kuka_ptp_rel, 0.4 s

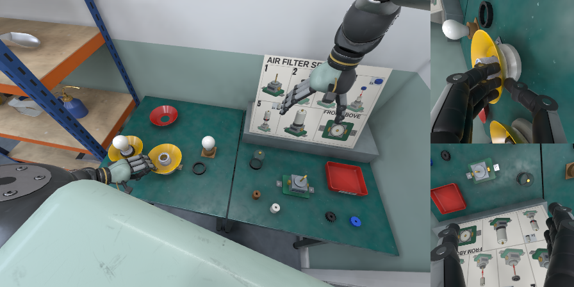R joints 119 18 -108 88 -83 28 67, 556 -89 1113, 0 0 -100, 0 100 0, 126, tips 0 -75 145, 23 74 147, 0 74 147, -23 74 147. L joints 51 104 -127 125 28 9 52, 317 383 858, 71 -41 -57, -50 29 -82, 1, tips 0 11 143, 23 -11 146, 0 -8 145, -23 -11 146. Torso joints 760. Base. Camera 120 29 1476, 53 21 -82, 37 -93 0

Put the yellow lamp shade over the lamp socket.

L: PTP_REL {A1 -0.06, A2 0.27, A3 0.12, A4 0.09, A5 -0.14, A6 0.16, A7 -0.01}
L: GRIP(15.8)
L: SET_thumb({thumb_x 0.0, thumb_y 6.5, thumb_z 1.4})
L: SET_index({index_x 0.0, index_y -5.7, index_z 0.4})
L: SET_middle({middle_x 0.0, middle_y -8.0, middle_z 1.4})
L: SET_ring({ring_x 0.0, ring_y -5.7, ring_z 0.4})
